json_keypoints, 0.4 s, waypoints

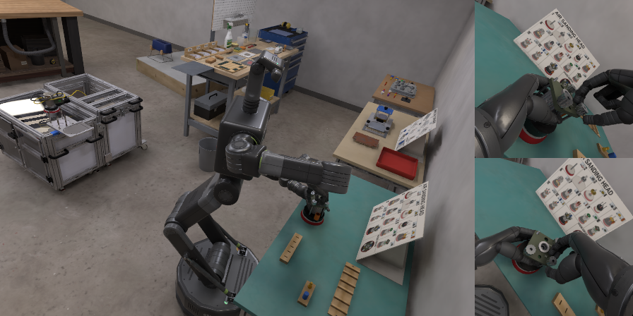R 362 -15 945, 0 0 -100, 100 10 0, 25, tips 15 27 124, 23 67 125, 7 67 125, -10 40 66, -22 39 59. L 388 16 895, 33 -94 -9, -94 -33 1, 52, tips 7 -14 127, 29 -85 128, 2 -78 132, -13 -118 118, -30 -109 99. Base. Camera 105 -1127 1840, -9 82 -56, 97 21 14
{"right": {"points": [362.2, -14.5, 1065.3, 339.6, -17.2, 945.3, 384.8, -12.8, 945.3], "thumb": [15.0, 26.8, 124.1], "index": [23.3, 67.5, 125.3], "middle": [6.7, 66.9, 125.2], "ring": [-9.8, 40.3, 65.9], "little": [-21.6, 39.2, 59.4]}, "left": {"points": [348.8, 128.5, 905.5, 354.3, 3.7, 895.4, 422.6, 27.8, 894.5], "thumb": [7.2, -14.2, 126.9], "index": [28.6, -85.3, 127.9], "middle": [2.3, -77.9, 132.2], "ring": [-13.5, -117.9, 117.6], "little": [-30.4, -108.9, 99.3]}, "base": [0.0, 0.0, 0.000]}

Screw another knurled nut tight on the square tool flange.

{"right": {"points": [362.9, -16.2, 1065.6, 349.4, -35.1, 945.7, 375.4, 2.5, 945.5], "thumb": [14.8, 26.5, 124.1], "index": [23.2, 67.6, 125.3], "ring": [-9.9, 40.5, 65.6], "little": [-21.0, 39.3, 58.6]}, "left": {"points": [348.1, 127.5, 906.2, 362.5, 5.9, 895.7, 412.9, 23.6, 895.5], "thumb": [8.4, -45.0, 123.5], "index": [25.6, -65.6, 127.5], "middle": [2.8, -65.7, 129.6], "ring": [-13.5, -117.4, 118.0], "little": [-31.1, -110.4, 98.2]}, "base": [0.1, 0.0, 0.000]}
